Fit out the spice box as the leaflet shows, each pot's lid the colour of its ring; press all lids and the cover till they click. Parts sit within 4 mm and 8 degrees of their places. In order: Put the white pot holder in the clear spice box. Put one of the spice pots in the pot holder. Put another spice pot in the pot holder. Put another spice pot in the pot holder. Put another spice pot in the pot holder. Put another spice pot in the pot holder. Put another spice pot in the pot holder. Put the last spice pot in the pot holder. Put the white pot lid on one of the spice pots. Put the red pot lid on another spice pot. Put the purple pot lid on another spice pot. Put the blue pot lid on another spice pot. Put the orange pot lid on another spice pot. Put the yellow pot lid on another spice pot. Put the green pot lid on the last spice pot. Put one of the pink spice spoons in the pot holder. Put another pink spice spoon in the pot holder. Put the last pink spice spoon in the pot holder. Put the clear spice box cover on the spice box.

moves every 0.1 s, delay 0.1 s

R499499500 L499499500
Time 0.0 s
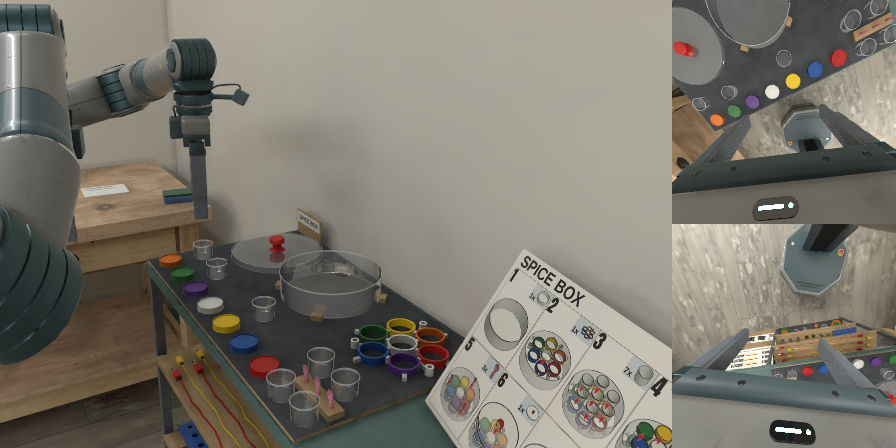C520 R416581431499600500476500597128e435553359 L438597532500600501524501403128e385553594

B503500502
B510499508
B520499517
B530499525
B538499531
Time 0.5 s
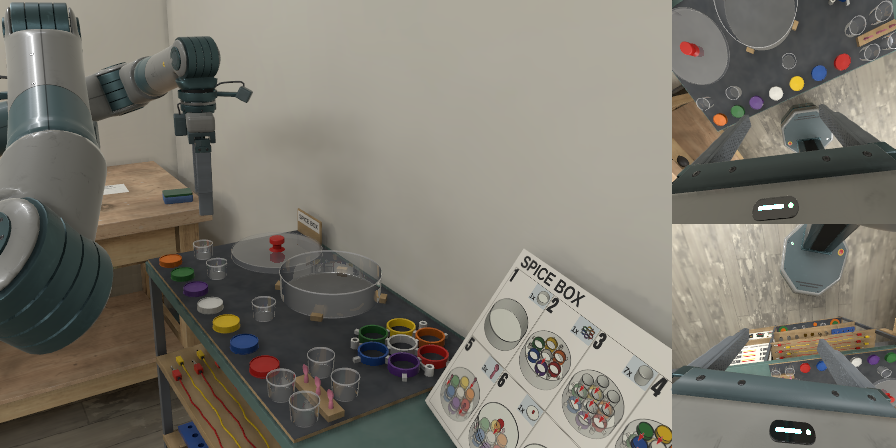C520 R421580436500600500473500596128e441553363 L440596537500600501527501404128e385553596

B544498537
R498499500 B549498541
B552498543
B552499544
B550499543
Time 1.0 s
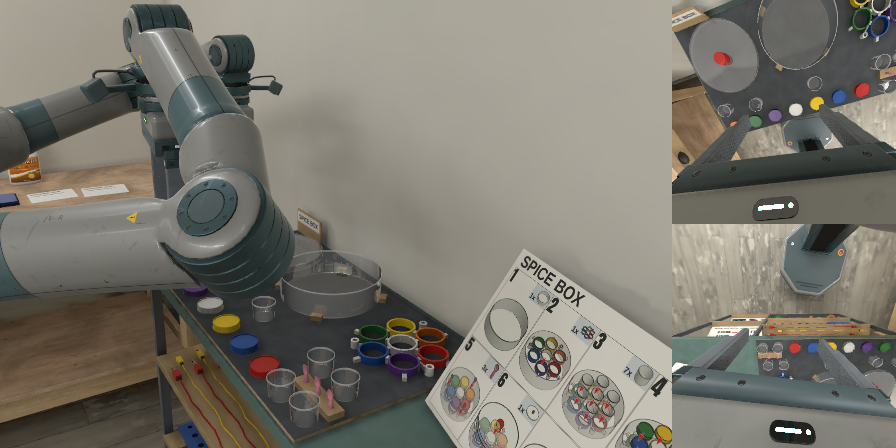C520 R448581458499600500459500591128e476553388 L452597561500600501541501409128e389553611

B546499539
B541498534
B534498528
B525499521
B515500513
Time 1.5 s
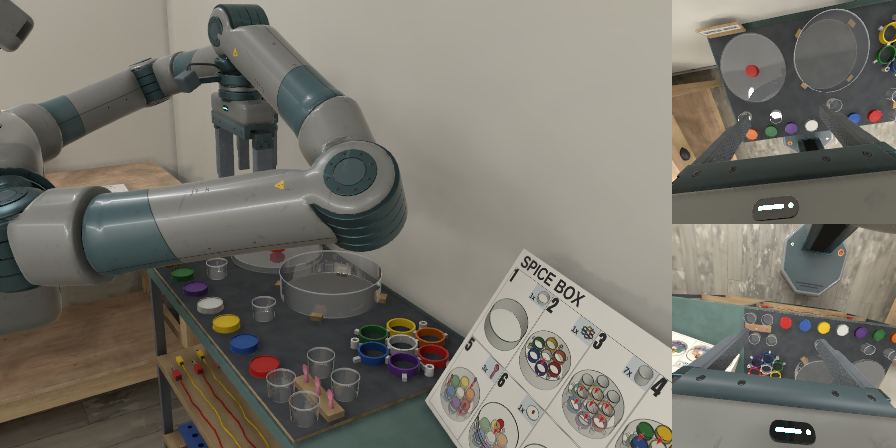C520 R468581482499600500448500585128e506552417 L459597584500600501552501415128e389553626

hold
hold
hold
hold
hold
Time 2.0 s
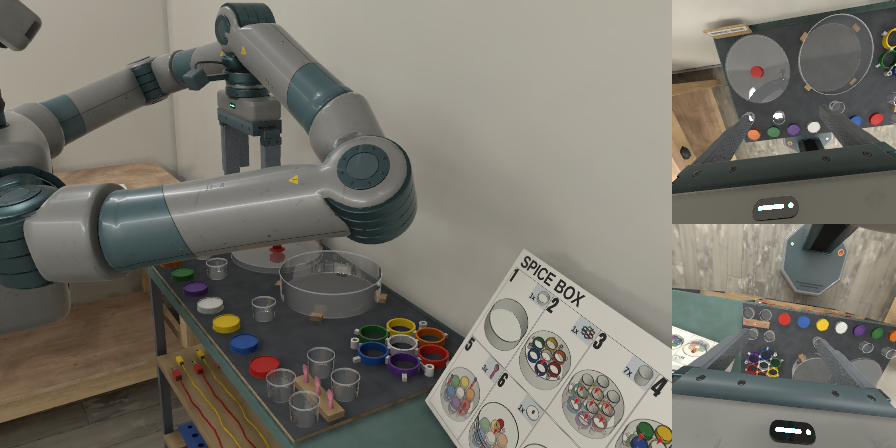C520 R469580484500600500447500584128e511552422 L459596587500600501553501415128e389553629

hold
hold
hold
hold
hold
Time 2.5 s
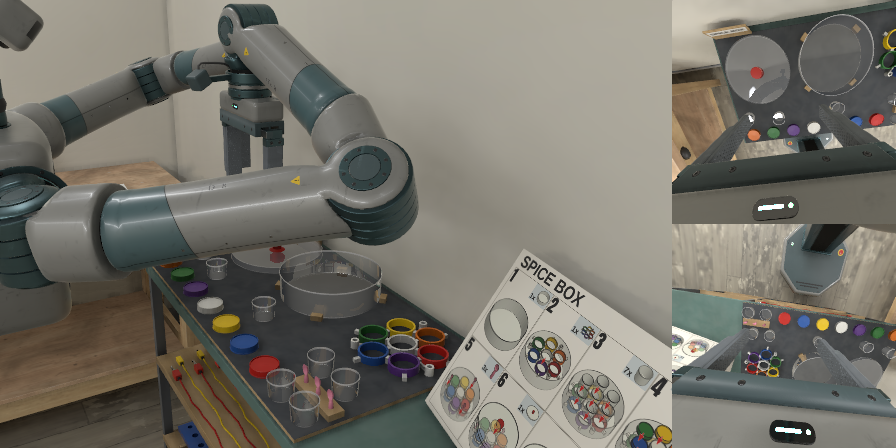C520 R470581484499600500447500585128e511553422 L459597587500600501553501415128e389553629

hold
R508509503500498500474e500502492 L494507502500501500460e492499503
R517520506500497500500e499503483 L487516505500501500460e484498506
R530534511500494500500e499505475 L475528511500502500460e472506512
R539544516500492500500e499507474 L466537515500503500474
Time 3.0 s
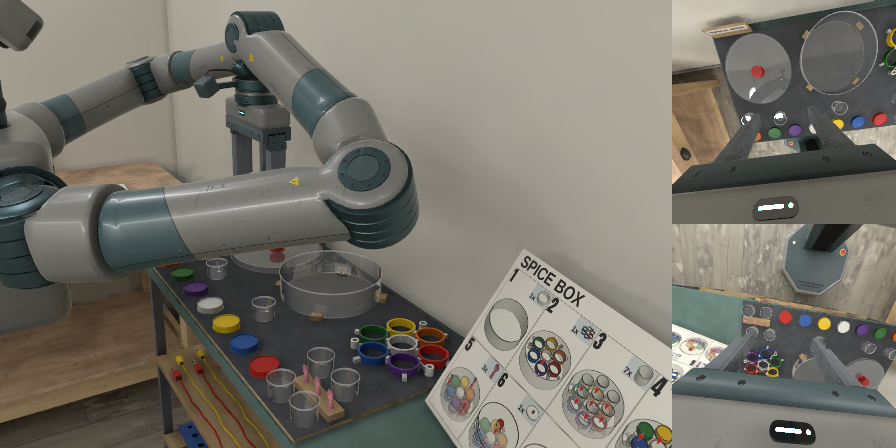C520 R473584485499600499445500583102e511553420 L457600588500600501553501415074e387552630

R546550519501491500500e498505475 L460545519500504500500
R548553519501491499500e499509482 L457549520500505500500
R549552517501491499500e501517490 L457550520500505500500
R549550516501490499500e503524496 L457549520500504500500
R548549516501490499500 L458548520500504500500
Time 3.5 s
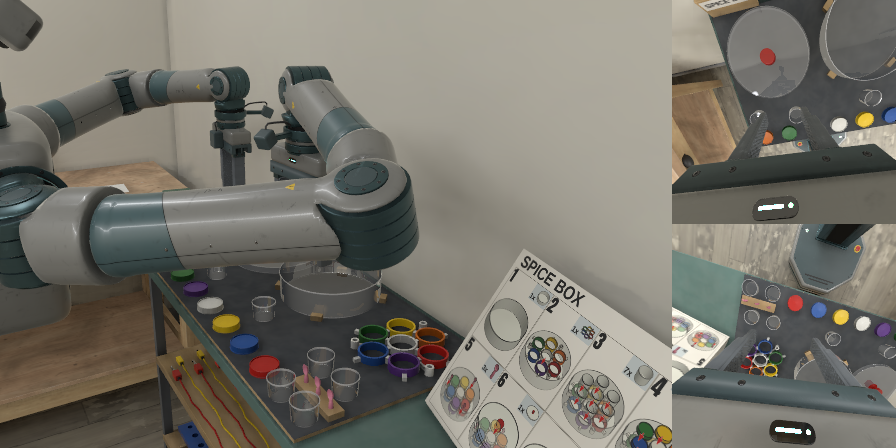C520 R491604492498600499435500576102e510556412 L442618596500600501548501412062e371561637

R548549516501490498500 L458548520500504500500
R548550517501491498500 L459548520500504500500
R549552517501491498500 L460546520500504500500
R550553518501491499500 L466539517500504501500
R551554518501490499500 L474530514
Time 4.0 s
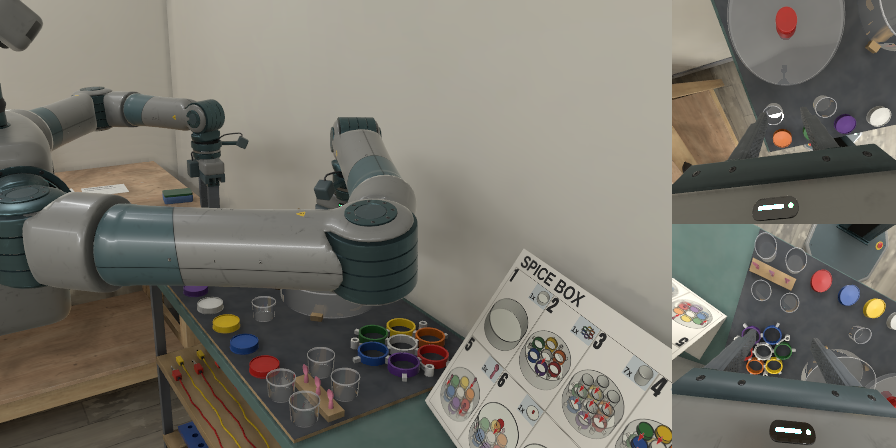C520 R511625498499600499425500567102e511567413 L426638605500600501543501410062e351572641

R552554518501490499500 L484519509500502500500
R550552518501491499500
R543545517501492498500 L496504501
R534536515501493498500
R522523511
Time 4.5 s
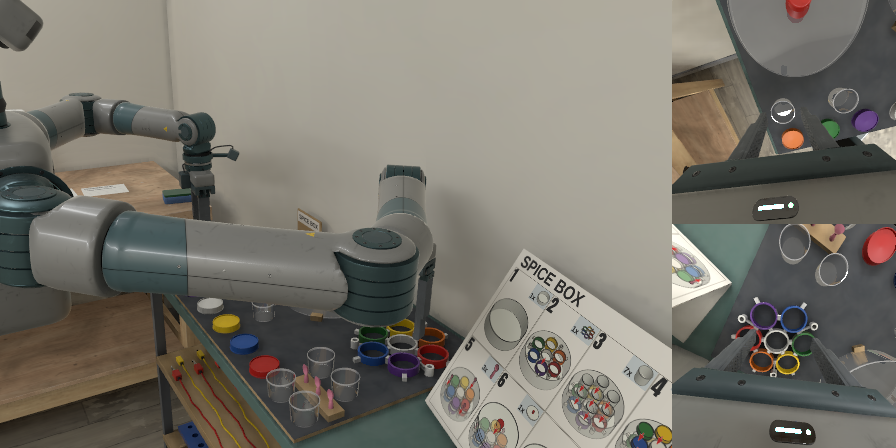C520 R531645504498600499418499557102e513578420 L421645609500600501540501409062e343576642

L499499499
R504504502
hold
hold
hold
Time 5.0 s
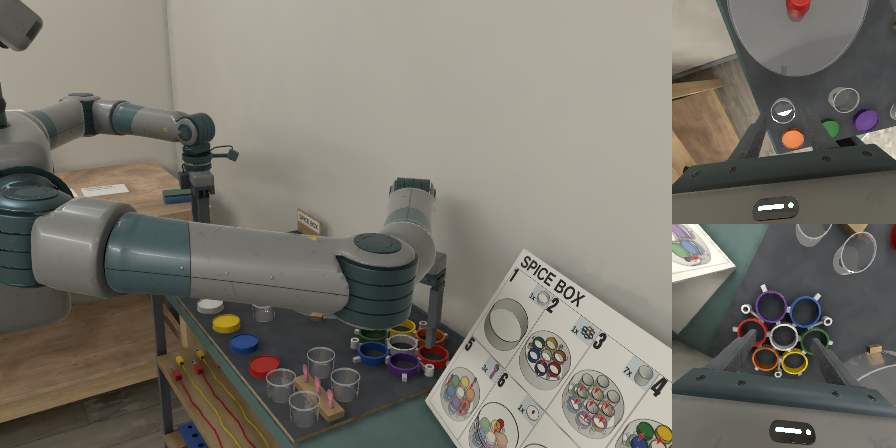C520 R535650506500600500416500554102e513581424 L421645609500600501540501409062e342576642

hold
hold
R499498499 L499498499
L499498498
hold
R499498499
Re500498502
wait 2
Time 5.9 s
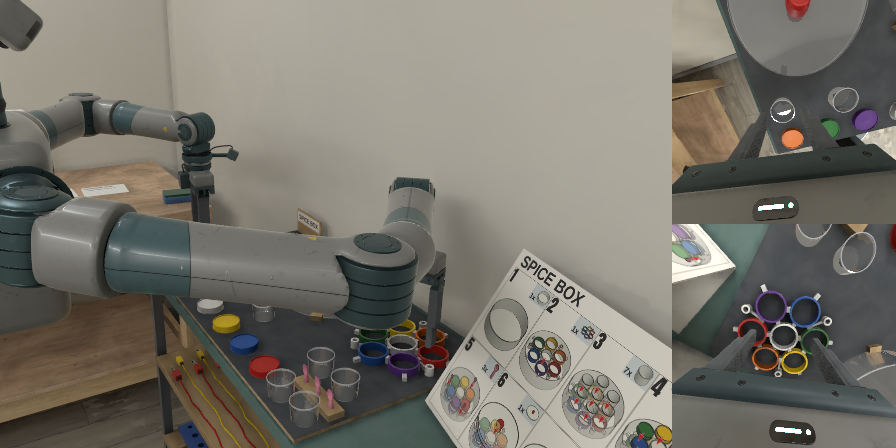C520 R535649506500600500416500554102e513581423 L421644609500600501540501409062e342576642

R499511500
R499521501
R499522501
R499515501500500500500
hold
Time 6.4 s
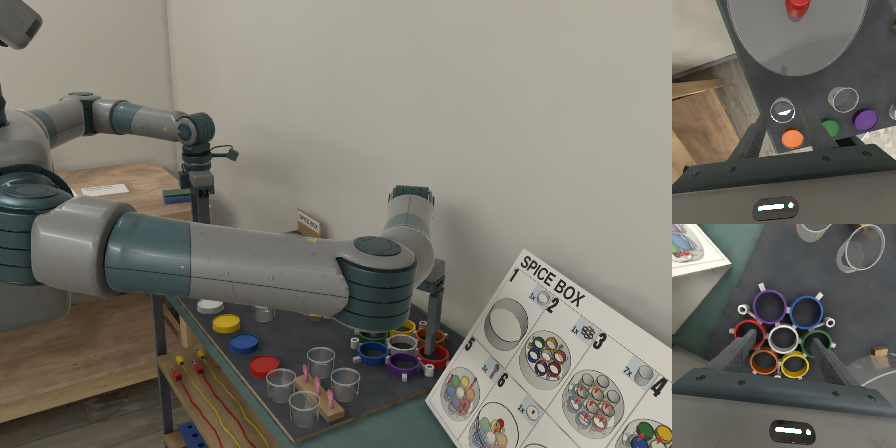C520 R535654507500600500416500554102e513583424 L421645609500600501540501409062e343576642

hold
hold
R499499499500500500466
hold
hold
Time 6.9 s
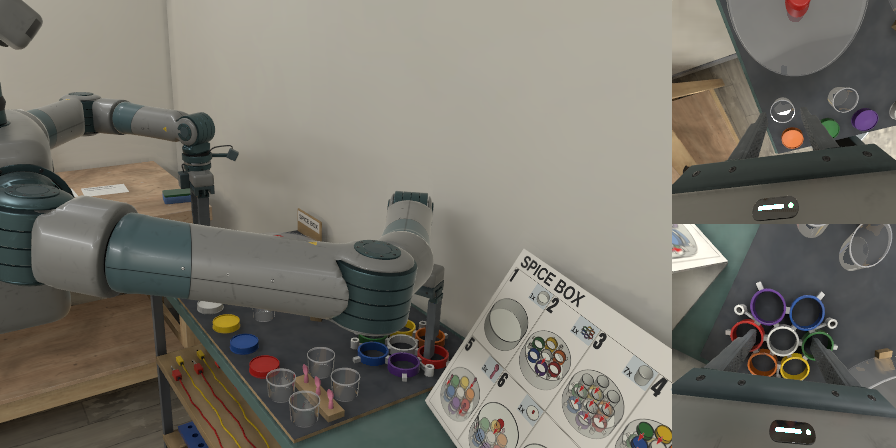C520 R535656507500600500416500554090e513584424 L421645609500600501540501409062e343576642

hold
R499497499
R499487499
R500473499
R500457499
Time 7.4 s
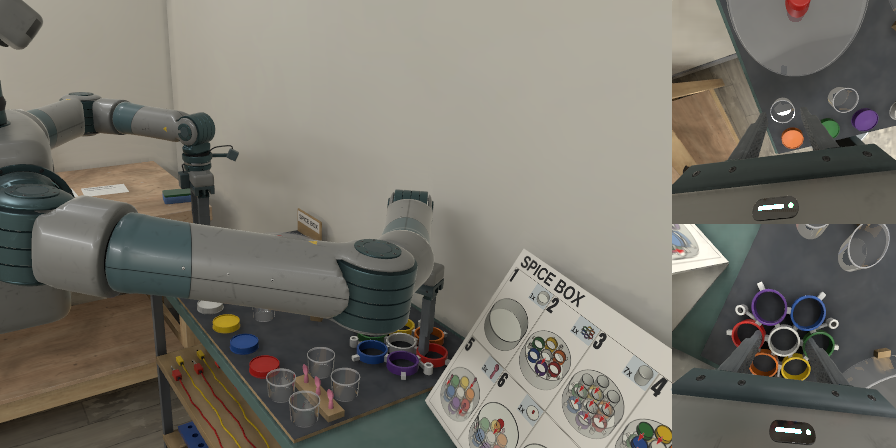C520 R535654507500600500416500554080e513584424 L421645609500600501540501409062e343576642

R500446499
R500437499
R499433501500502500500
R494438508500509500500
R488447517500516500500e500472523
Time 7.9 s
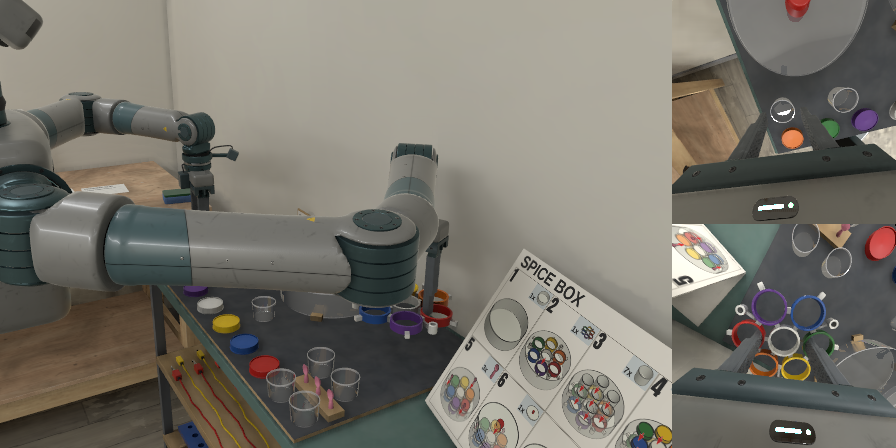C520 R535632507500600500417500555080e513574424 L421645609500600501540501409062e342576642

R479464529500521500500e499479531
R473480538500524500500e498485537
R469492544500525500500
R467498547500525500500
R465499548500525500500
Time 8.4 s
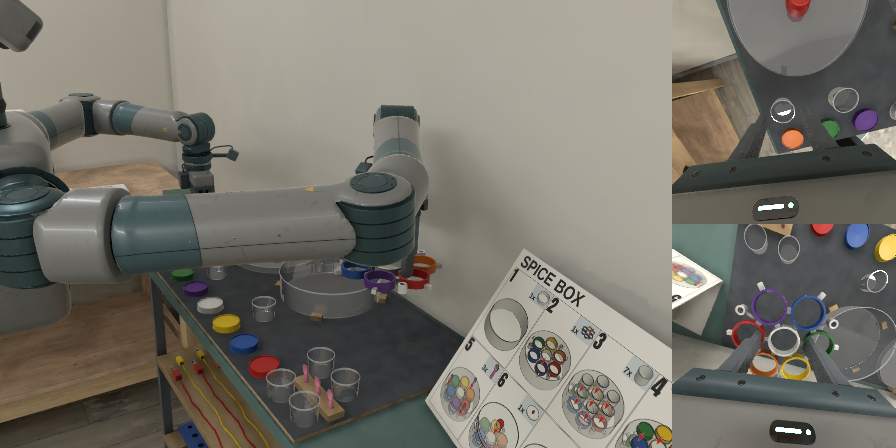C520 R527621521500600500437500578080e513566435 L421645609500600501540501409062e343576642

R464500549501525500500
R464500549501525500500
R465501549501525500500
R465508548501525500500
R466518547501525500500
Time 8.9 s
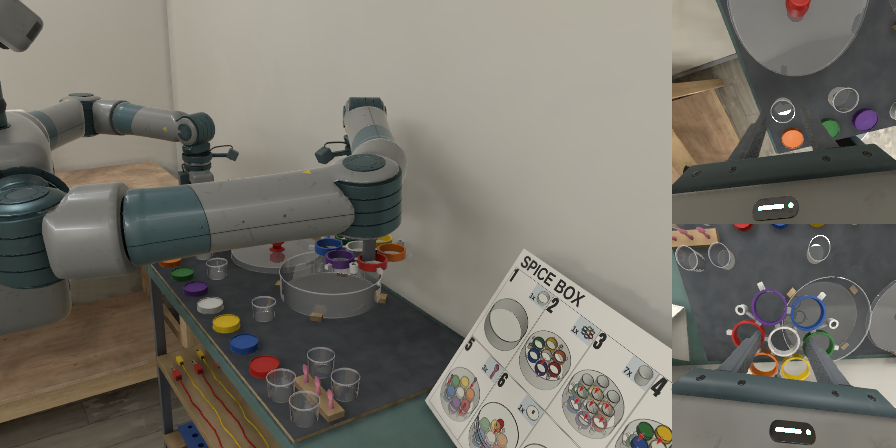C520 R514621541500600500468500595080e511565455 L421645609500600501540501409062e343576642

R467532545501524500500
R470541541501523500500
R475542534501522500500
R480535526501520500500
R488522516501515500500
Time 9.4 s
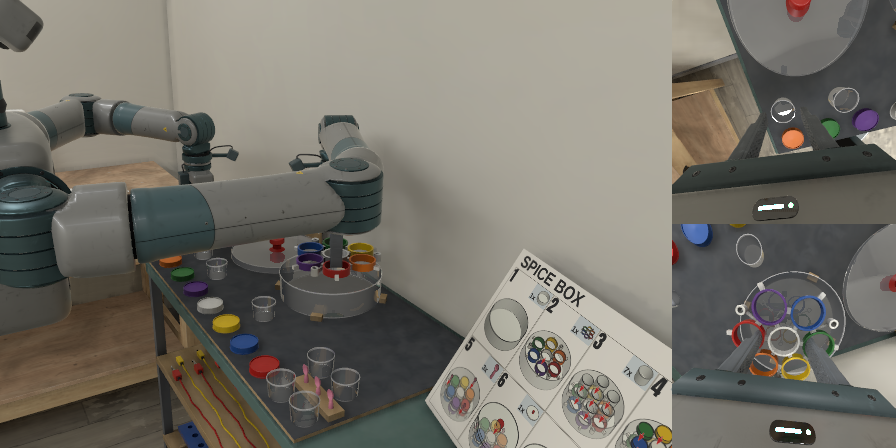C520 R503635559500600500500500600080e506571472 L421645609500600501540501409062e343576642

R494511507
hold
hold
hold
hold
R499501499
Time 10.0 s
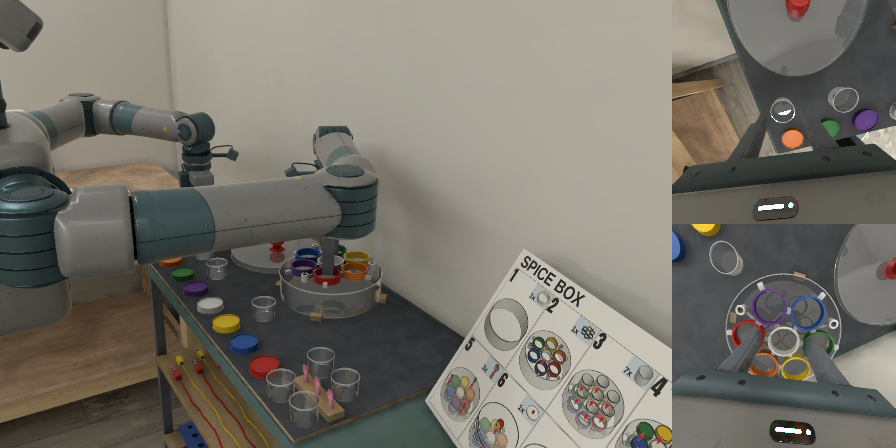C520 R501640562500600501510499599080e504574476 L421645609500600501540501409062e343576642

R499505498
R499515498
R500526497
R501534497
R501536498
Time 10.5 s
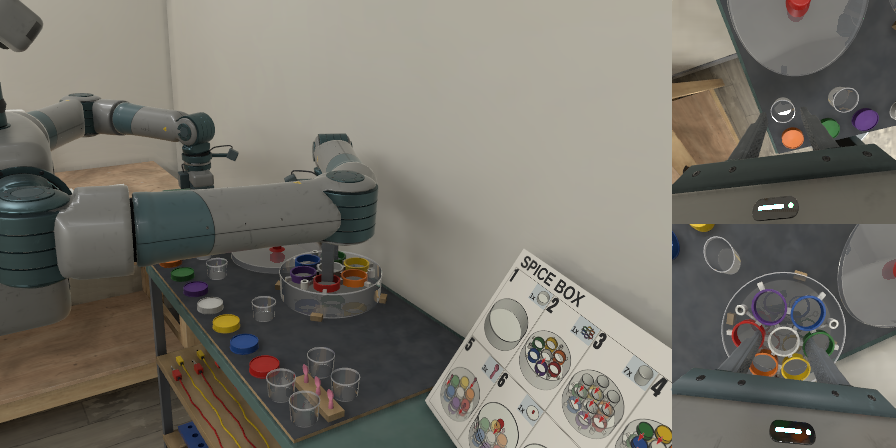C520 R501645562500600500510500599080e504577476 L421645609500600501540501409062e343576642

R501527499
R499516499
R499507499
hold
hold
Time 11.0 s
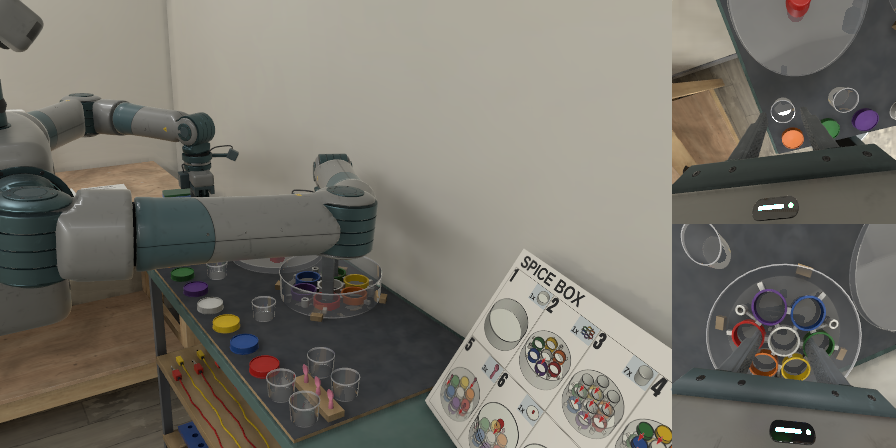C520 R501654562500600501510499599080e504582476 L421645609500600501540501409062e343576642

hold
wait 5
R499500498 L499512500e501502500
L499523501
R500501499 L499524501
L500516500
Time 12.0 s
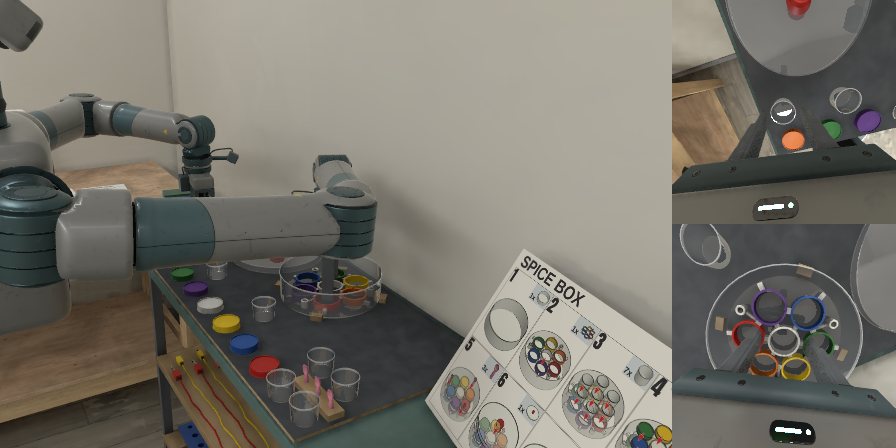C520 R501654562500600501510499599080e504583476 L421648609500600501540501409062e342577642

hold
R499499499
hold
R499499499500499500514 L500499498500500500474
R499499499500499500513
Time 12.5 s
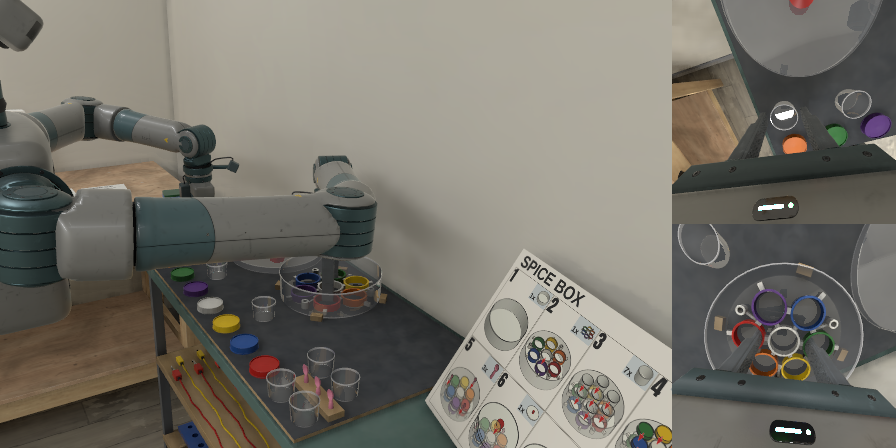C520 R501655562500600501510499599080e504583476 L421652609500600501540501409062e342578642

hold
hold
R500497498 L500498498
R500487499 L502491497
R500475498500501500500 L506482495
R499460491 L518468489
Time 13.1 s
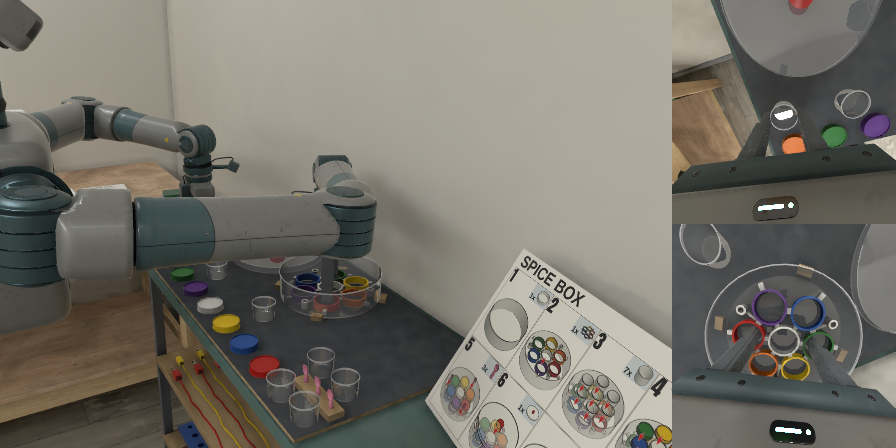C520 R501654562500600500509500600093e504583476 L421652609500600501540501409046e343578642

R496453479500502500500 L531459483
R493459459500503500500 L543455476
R491472441500505500500 L550456471
R489487430500506501500 L554461468e566479491
R488495425499506501500 L556465467
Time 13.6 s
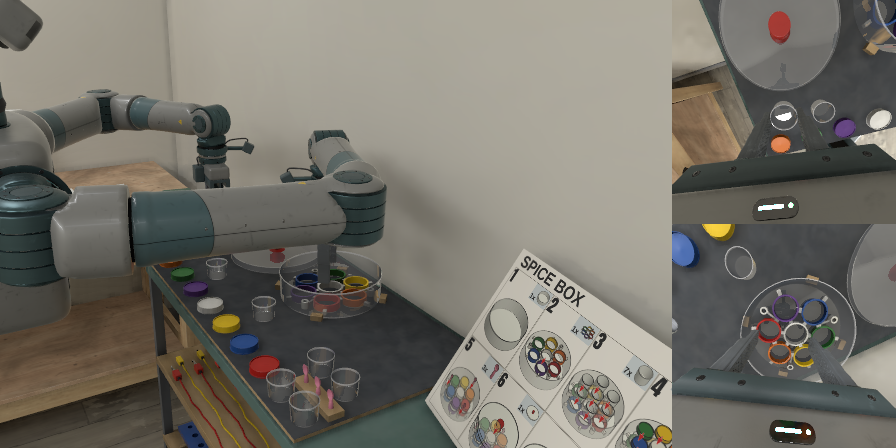C520 R499639552500600501513499599093e508574467 L433637602500600501540501409046e358573641

R487500423499506501500 L559474467
R485502423499506501469 L562483467
R486502423499506501500e509501433 L564491464
R487502425499506501500e506499434 L566496462
R487501425499506501500 L565502461
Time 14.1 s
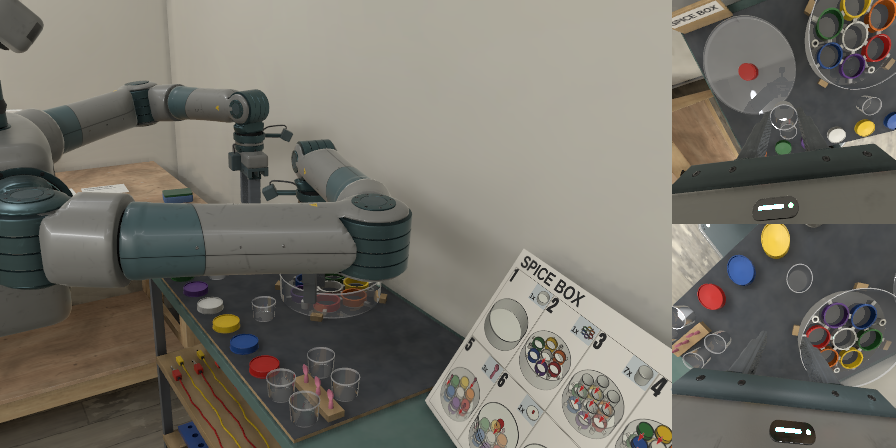C520 R493639523500600501521499598062e513575440 L457627589499600501541501409046e385567633

R486500424499506501500 L564509461
R485499425499506501500 L562519464
R485499427499506500500 L560529466
R485502427499506500500 L557537469
R487507429499506501500 L554539471
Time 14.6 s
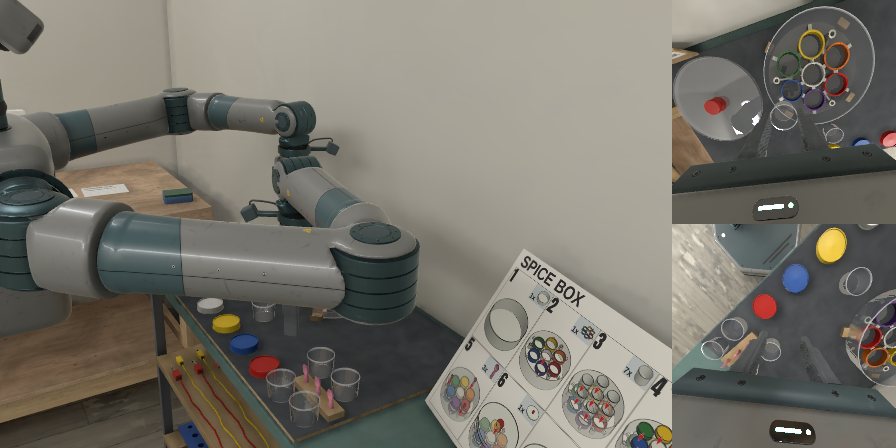C520 R487639493500600501529499596062e511574412 L482632572499600501541501409046e410569618

R490513438499505501500 L546533475
R493518452499504501500e483507451 L537524480
R494515470 L523514488
R496509486 L511508496
hold
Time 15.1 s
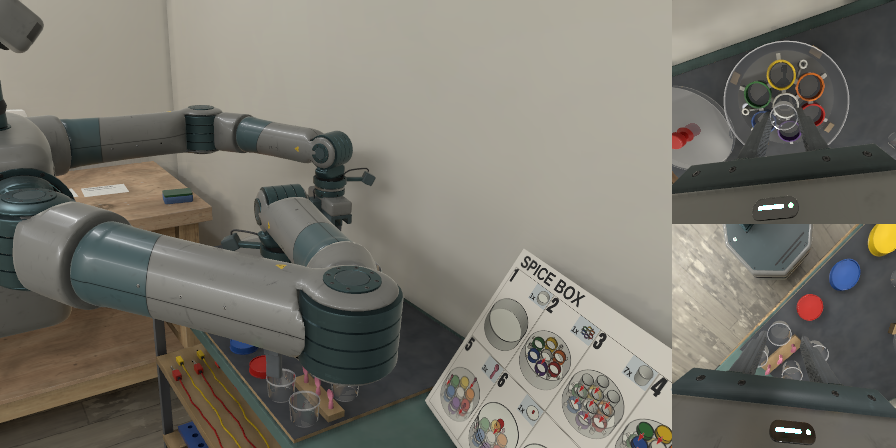C520 R483644471500600501535499594062e504577389 L500644562499600501540501409046e425575603

R498501499
hold
hold
hold
hold
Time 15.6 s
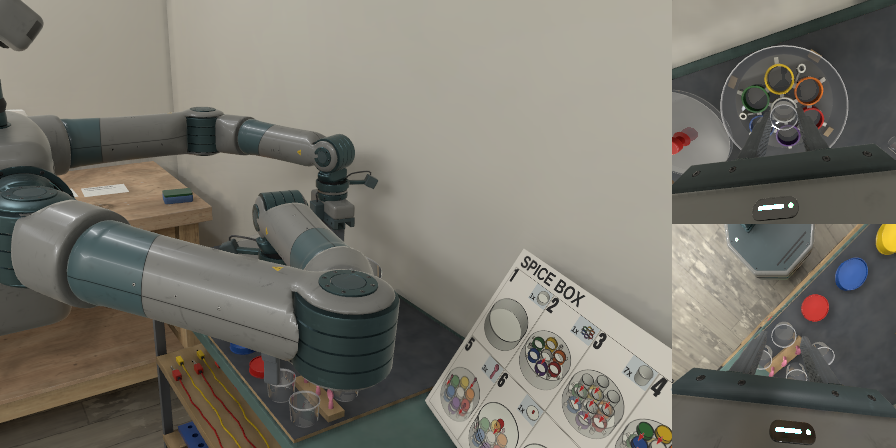C520 R482645469499600500535500594062e503577387 L501645562500600501540501409046e426576602

hold
R498499501
R498499502 L498499502
hold
hold
hold
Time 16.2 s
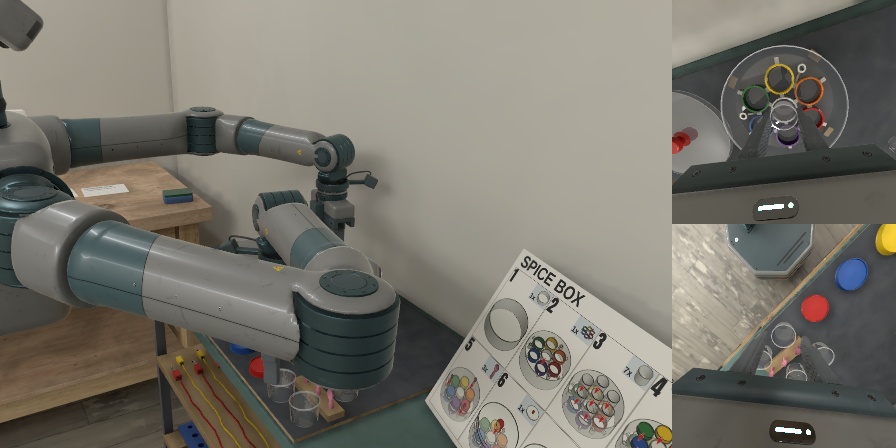C520 R482645470499600500535500594062e504577388 L501645562500600501540501409046e425576603

L498499500
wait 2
L498501499
R498500500 L498504499
R497510499 L499510499
R497519499 L499515500
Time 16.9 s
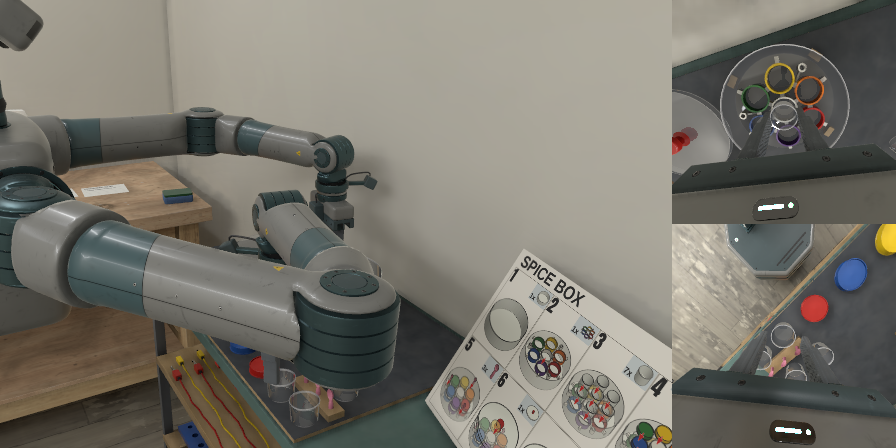C520 R482645470499600500535500594062e504577388 L500646562500600501540501409046e425576603

R497520499 L499514500
R498513500 L499510500
hold
hold
hold
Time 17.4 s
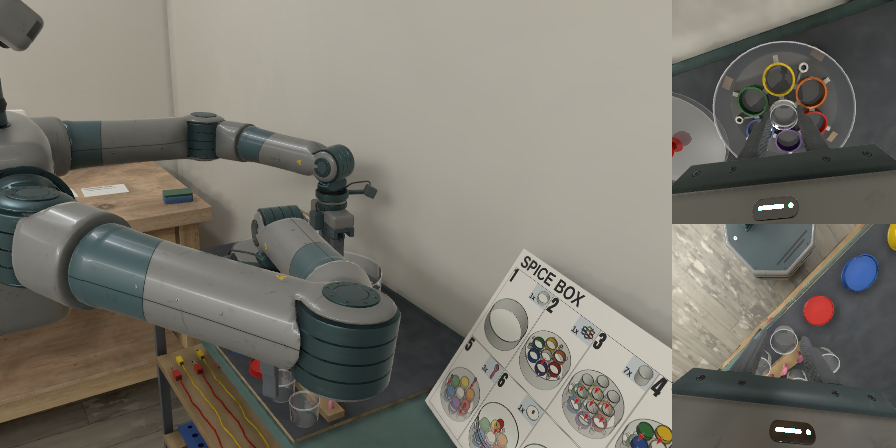C520 R481651469499600500535500594062e503580388 L501651562500600501540501409046e425579602

R498499500500500500474 L498499500500500500514
L499499500500500500508
hold
hold
R499497500 L498499500
R499488500 L498496500
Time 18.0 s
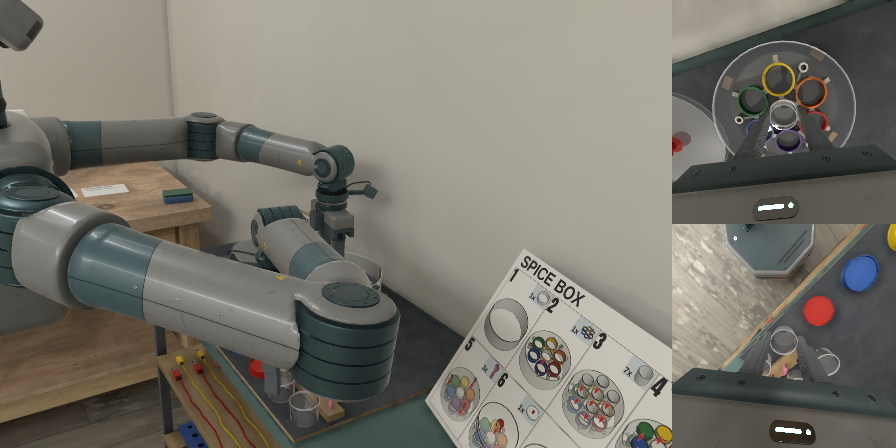C520 R481651469499600500535500594047e503581388 L501651562500600501540501409054e425579602

R499476500 L497492500
R498461500 L497483501
R498453502 L495475501
R498458508500501500500 L489472503
R499471517 L479473505
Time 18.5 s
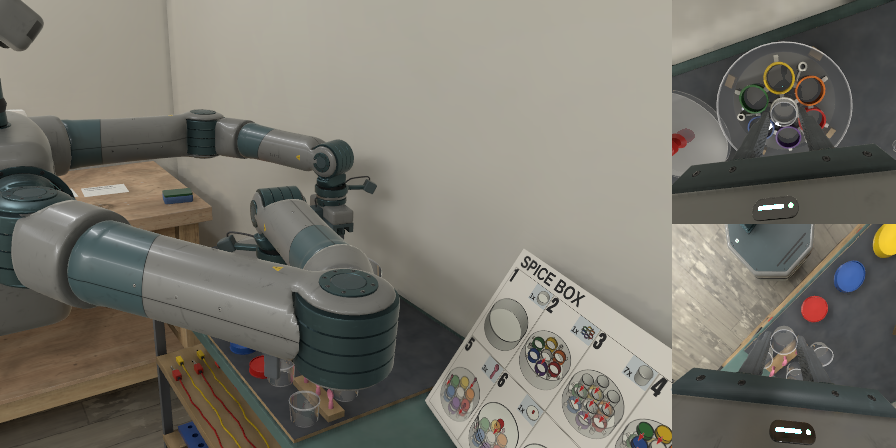C520 R481641469500600501535500594047e503576388 L500647562500600501540501409054e425577603

R500484536500503500500e514490541 L461480509
R501493554499504500500e519493559 L445487513
R501496566500505500500e518496572 L434492516
R500498570500505499500e515497574 L428496517500500500508
R500497570501505499500 L427497517
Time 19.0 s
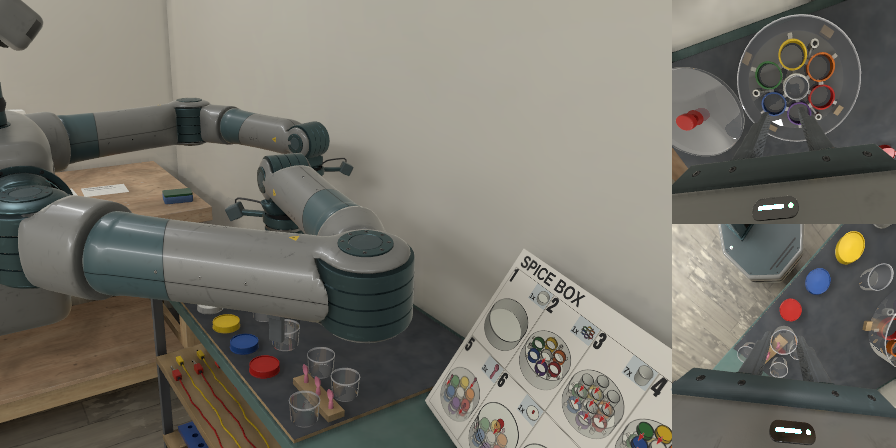C520 R483634484499600500539501592047e510571405 L485639566501600501540501409054e414573614

R501498571501505499500 L426498517500500501500
R501499573501505499500 L426500518
R500500576501506499500 L425503518e440502529
R499500577501506499500 L424509518e437504527
R498500576501506499500 L425514517e434506525
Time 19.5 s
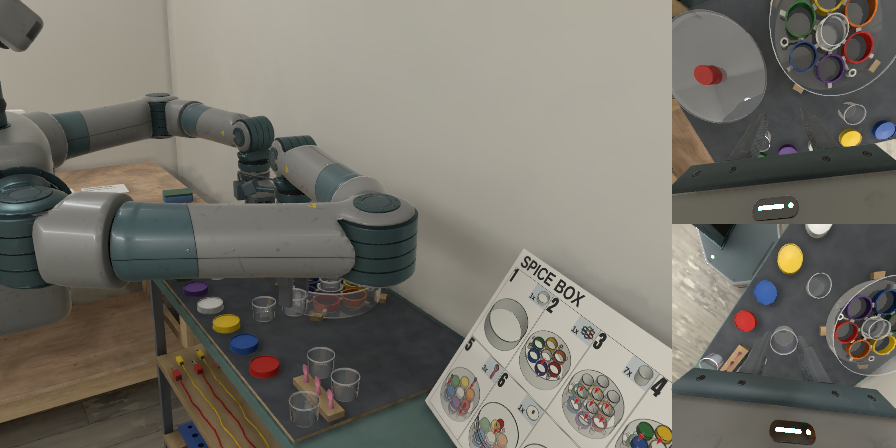C520 R484634513499600500546501589047e513571434 L457639574501600502540501409062e392573630

R499499574501505499500 L435515514
R500498572501505499500 L450512510
R501497570501505500500 L470508506
R502497569501505500500 L486505502
R503498570502505499500
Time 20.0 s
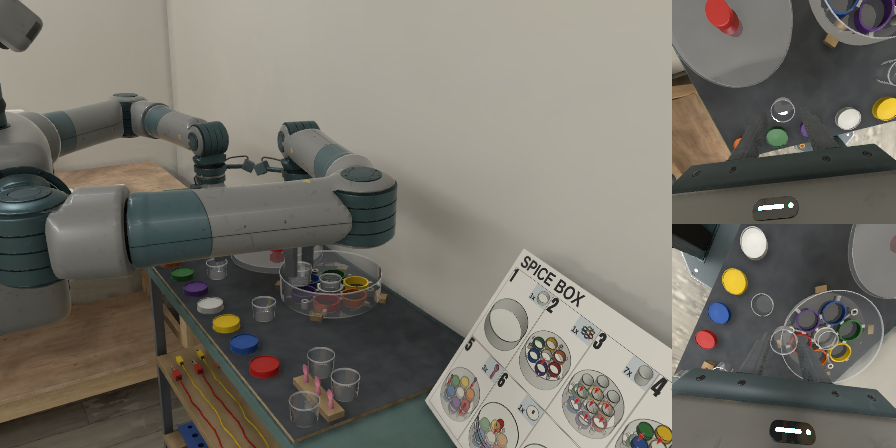C520 R485633543499600499552501585047e509571462 L434644581501600501540501409062e371575638

R504502568502505499500
R504513557502505499500
R503524542 L499499499
R502530524501502499500
R502529511
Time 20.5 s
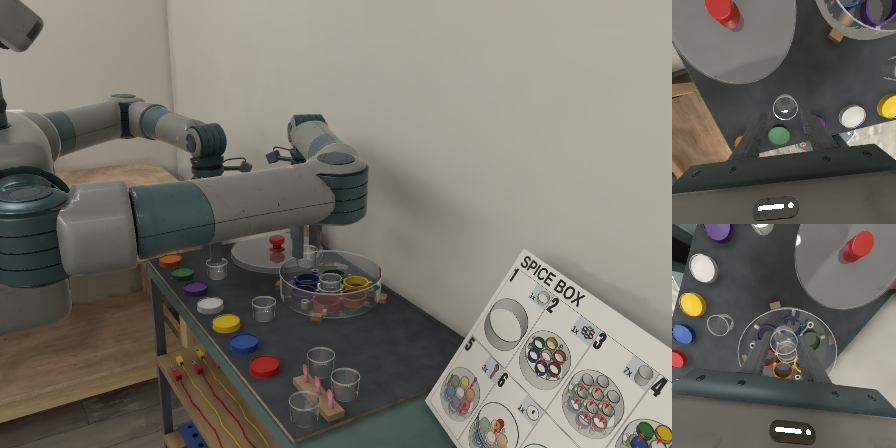C520 R487636568499600499558501581047e500572485 L432645582500600501540501409062e370576638

R501521503
R501512499
hold
hold
hold
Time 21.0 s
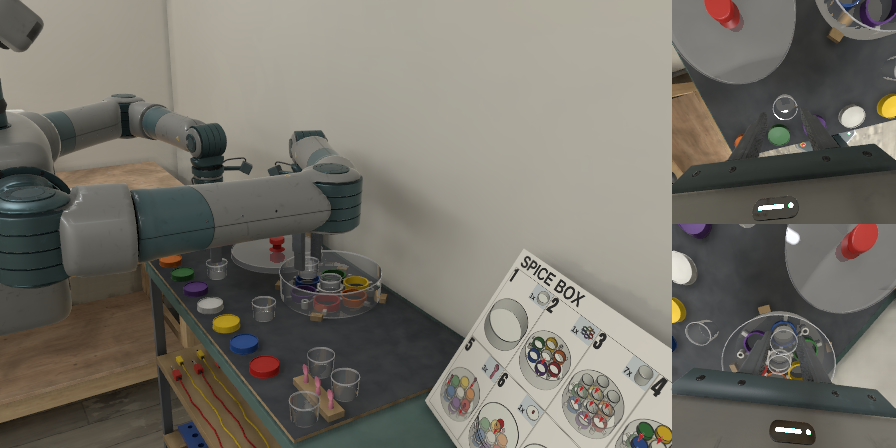C520 R488645572500600500559500581047e499577487 L433645582500600501540501409062e370576638

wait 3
R501499497 L501499497
R501499496
hold
hold
L500499498
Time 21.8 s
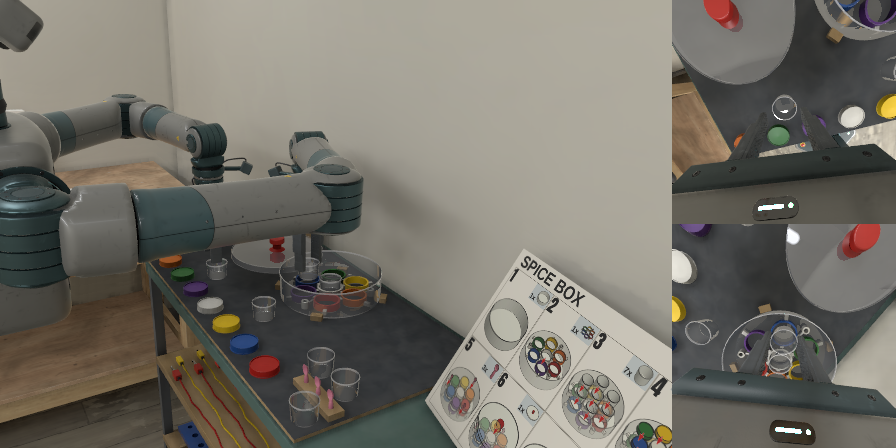C520 R488645571500600500559500581047e499577486 L433645581500600501540501409062e370576638

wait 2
R499501499
R499504500 L500501498
R499511500 L500512498
R499516500 L501523497
R500515499 L501523498
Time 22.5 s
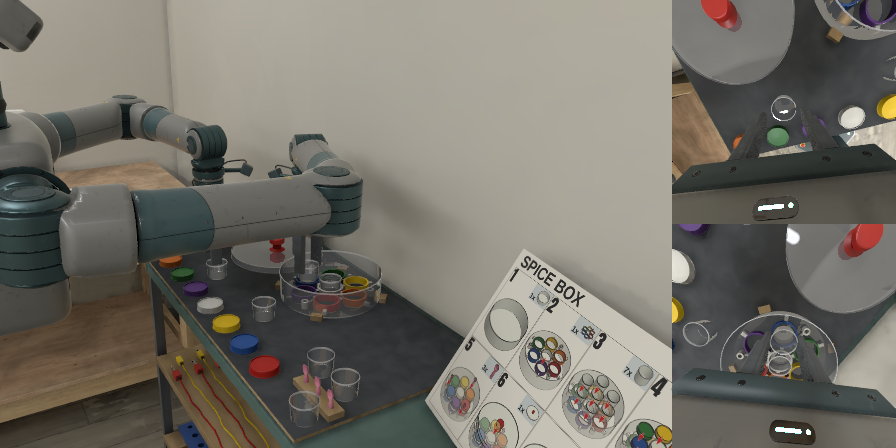C520 R488647571500600500559500581047e499578487 L433647581500600501540501409062e371576638

R500510498 L501516498
R500505498 L501507499
hold
hold
R499501498500500500514 L500499499500500500474
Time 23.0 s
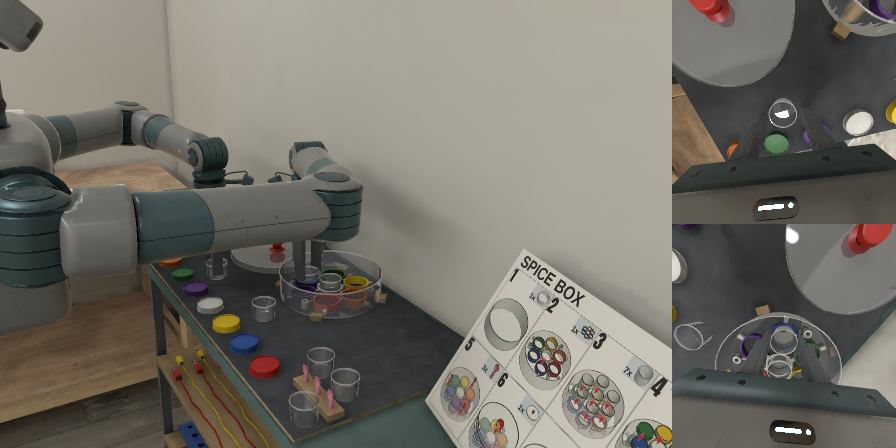C520 R488650571500600501559499581047e499580487 L433652581500600501540501409062e371580638

R499501498500500500507
hold
hold
R500497498 L500498499
R501488498 L501493499
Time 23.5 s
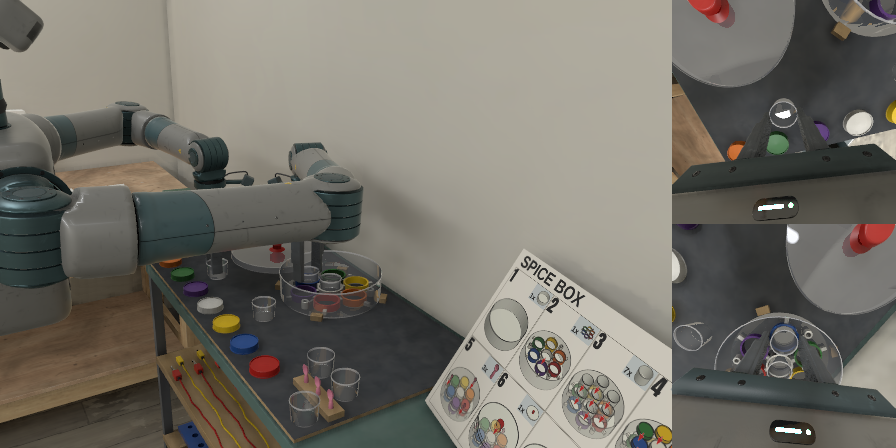C520 R488651571500600501559500581054e499580486 L433652581500600501540501409046e371580638

R502477498 L502487499
R501469497 L503482498
R501467492500501500500 L504480496
R502474477500503500500 L509478494
R504484460500506500500 L514476492
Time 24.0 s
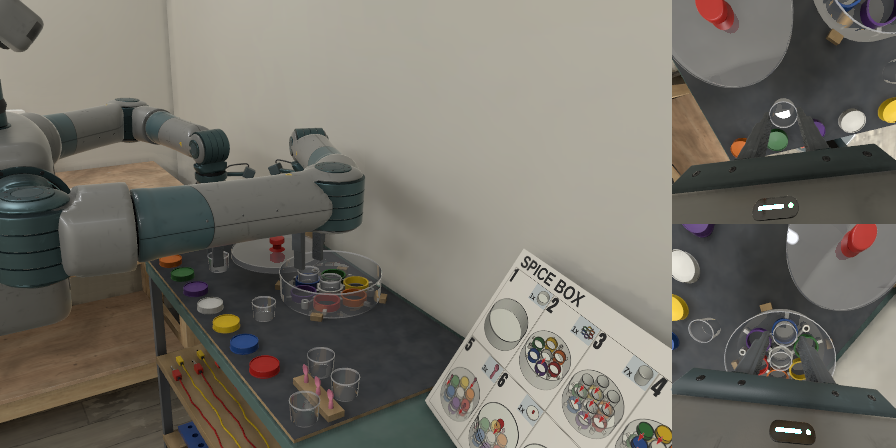C520 R489642570500600501559499581054e500576486 L435647580500600501540501409046e372578638

R507491443500508500500 L519473491
R509494433500509501500 L523471488
R510497429500510501500e525498438 L531468483e534480489
R511499429499511501508 L540467477
R510500429499511501500 L551474473
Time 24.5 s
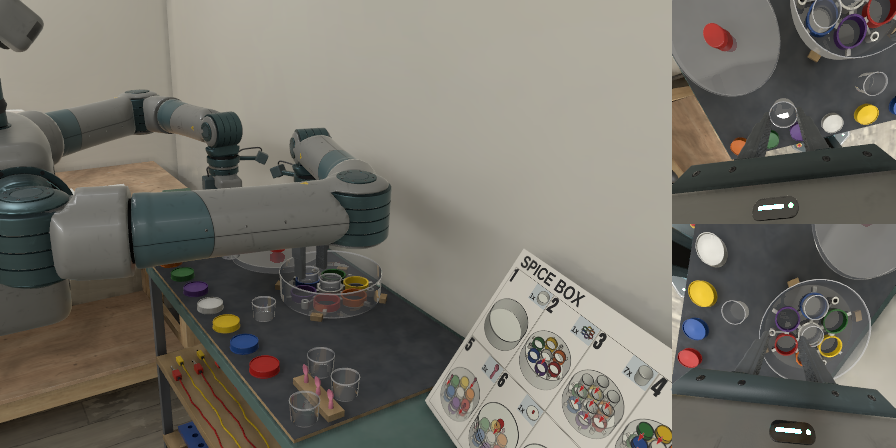C520 R491638547500600501568499573054e508573466 L443636576500600501540501409046e380572635

R509501428499511501500 L558484470
R509500426499511501500 L561492469
R508500425499511500500 L563495470
R508500425499511500500 L564499470
R508501425499510500500 L563504471
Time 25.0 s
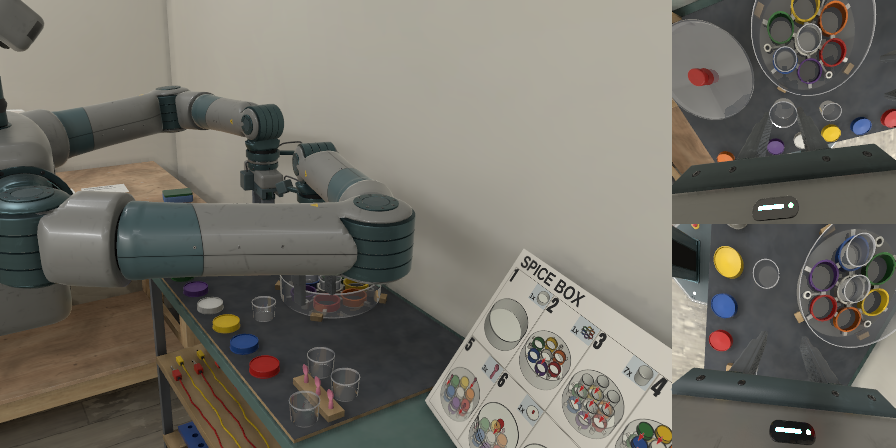C520 R494639518500600501578499562062e513573438 L466631564499600501540501409046e403568623

R510503426499510501500 L554520475
R510506429499510501500e493502427 L542535481e534520473
R509513441499509501500 L525542489e520522483
R506517456499507500500 L512537496
R503515474 L503525501
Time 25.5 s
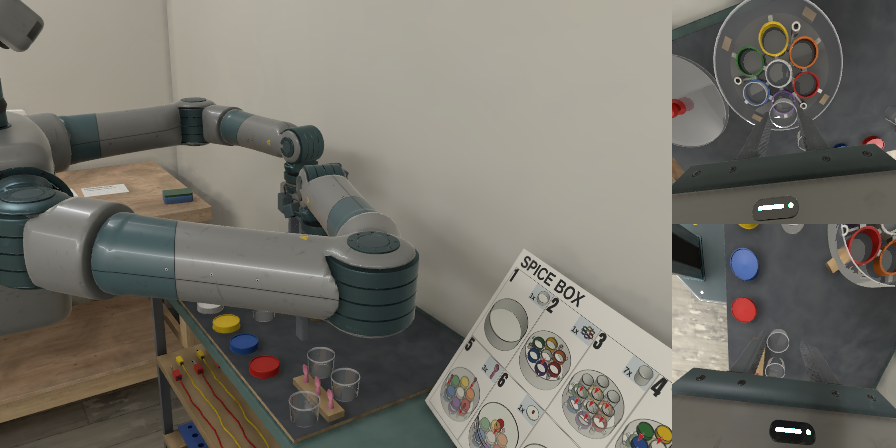C520 R497642490500600501586499551062e511575409 L485641554499600501540502409046e419572609

R501509487
L498505501
hold
hold
hold
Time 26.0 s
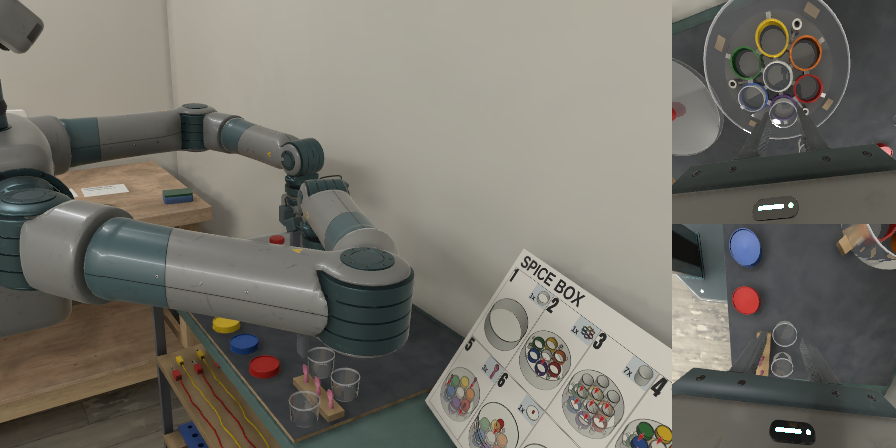C520 R498645486500600501587500549062e509577402 L485646554500600501540501409046e420575609

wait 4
R498498502 L498499502
R497498503 L497499502
hold
R498499501
hold
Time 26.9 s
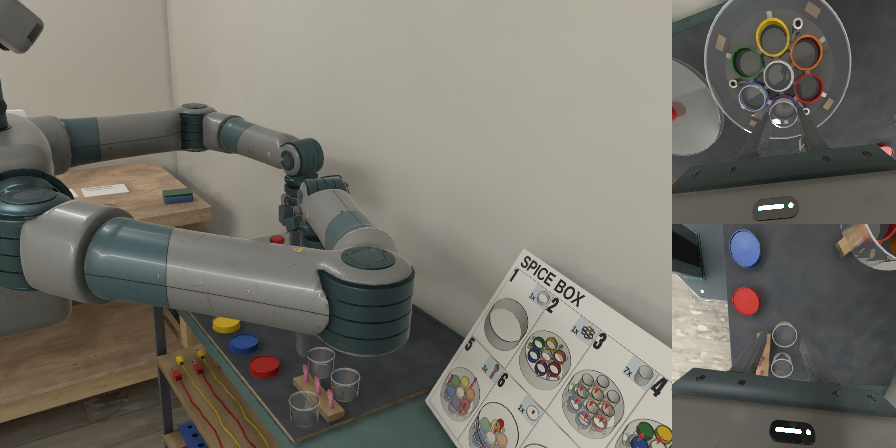C520 R498645486500600500587500549062e509577402 L485646555500600501540501409046e419576609

hold
L499500500
R498501501 L498503500
R498510502 L498510501
R498519503 L497516501
